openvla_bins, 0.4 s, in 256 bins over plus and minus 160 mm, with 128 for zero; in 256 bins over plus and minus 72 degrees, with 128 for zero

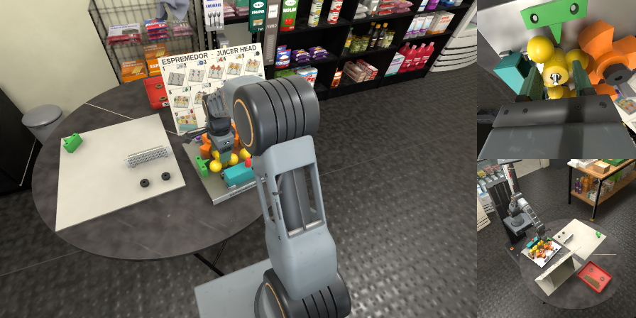R -58 -23 775, 0 66 75, -48 -66 58, 52. Base. Head -20 49. Camera 665, 0 -66 -75

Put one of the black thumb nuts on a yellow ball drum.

127 107 101 128 127 127 140 128 128 128 128 128
